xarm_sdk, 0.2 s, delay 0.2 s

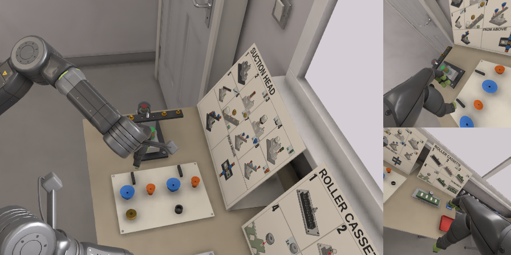R 525 -151 292, 0 0 -100, 100 0 0, 96, tips 15 -12 123, 21 106 124, 4 106 125, -13 107 122, -28 104 102. L 567 253 115, -1 1 -100, -22 -98 -1, 47, tips 15 -16 124, 24 -77 125, 6 -78 126, -10 -40 66, -21 -39 59. Base. Camera 567 -392 954, 13 66 -74, 99 -7 11
right.set_servo_cartesian([525.1, -151.1, 292.4, -179.8, 0.1, 90.0])
right.set_gripper_position(850)
right.move_thumb(15.0, -12.0, 123.1)
right.move_index(21.1, 105.7, 124.2)
right.move_middle(4.0, 106.2, 125.3)
right.move_ring(-12.5, 106.7, 121.6)
right.move_little(-28.2, 104.4, 102.2)
left.set_servo_cartesian([567.4, 253.2, 115.5, -179.5, 0.9, -12.7])
left.set_gripper_position(417)
left.move_thumb(14.9, -15.7, 124.3)
left.move_index(24.0, -77.4, 125.4)
left.move_middle(6.2, -78.2, 125.7)
left.move_ring(-9.9, -40.0, 66.0)
left.move_little(-21.1, -39.0, 59.4)
base.move(0.0, 0.0, 0.0)

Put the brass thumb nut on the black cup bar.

right.set_servo_cartesian([525.2, -151.4, 292.4, -179.8, 0.1, 90.0])
left.set_servo_cartesian([555.5, 168.1, 81.5, -180.0, 0.4, -24.9])
left.set_gripper_position(420)
left.move_thumb(15.1, -15.4, 124.3)
left.move_index(24.0, -77.4, 125.3)
left.move_middle(6.2, -78.3, 125.7)
left.move_ring(-9.9, -39.9, 65.7)
left.move_little(-20.8, -39.0, 59.4)
